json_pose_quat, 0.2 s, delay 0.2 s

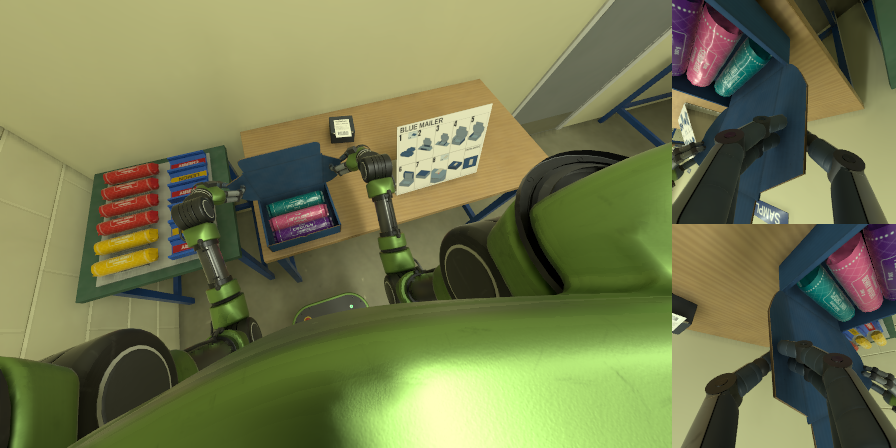R 602 -177 221, 50 52 -69, -74 67 -2, 0, tips 0 -10 145, 12 2 144, -12 10 146. L 605 182 223, 49 -53 -70, 75 67 2, 6, tips 0 15 146, 12 -5 146, -12 -11 146. Base. Camera 90 -19 892, 39 -12 -91, -30 -95 0
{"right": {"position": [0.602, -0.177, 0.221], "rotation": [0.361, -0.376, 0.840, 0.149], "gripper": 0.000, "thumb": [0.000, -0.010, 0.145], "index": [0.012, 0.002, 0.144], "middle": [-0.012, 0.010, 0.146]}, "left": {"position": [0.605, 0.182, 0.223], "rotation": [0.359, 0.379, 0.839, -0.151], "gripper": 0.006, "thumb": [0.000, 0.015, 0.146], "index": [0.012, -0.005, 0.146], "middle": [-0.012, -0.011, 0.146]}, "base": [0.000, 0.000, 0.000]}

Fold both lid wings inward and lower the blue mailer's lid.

{"right": {"position": [0.574, -0.153, 0.217], "rotation": [0.419, -0.229, 0.875, 0.080], "thumb": [0.000, 0.012, 0.133], "index": [0.012, -0.009, 0.139], "middle": [-0.012, -0.007, 0.139]}, "left": {"position": [0.575, 0.158, 0.218], "rotation": [0.417, 0.231, 0.875, -0.085], "gripper": 0.000, "thumb": [0.000, -0.012, 0.133], "index": [0.012, 0.008, 0.138], "middle": [-0.012, 0.006, 0.139]}}
